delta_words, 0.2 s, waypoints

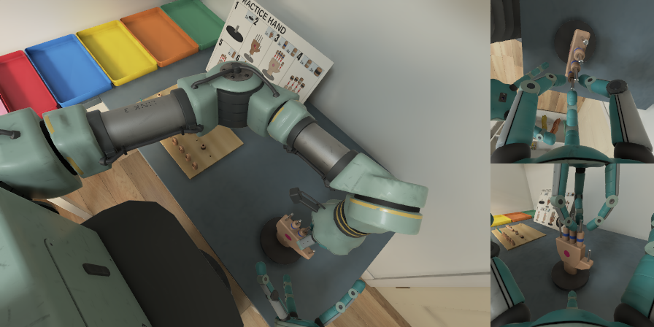R 180 527 32, 16 0 99, 85 50 -14, 142, tips 0 -109 127, 96 55 129, -96 55 129. L 209 501 95, 0 100 0, 7 0 100, 23, tips 0 20 146, 17 -10 146, -17 -10 146. Base. Camera 690, 10 88 46, 99 -11 0

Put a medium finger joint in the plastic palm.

R right 0 tipaway 0t500500500i500500500m500500500 L up 13 away 1 open 4t500502500i502499500m498499500 B500500500
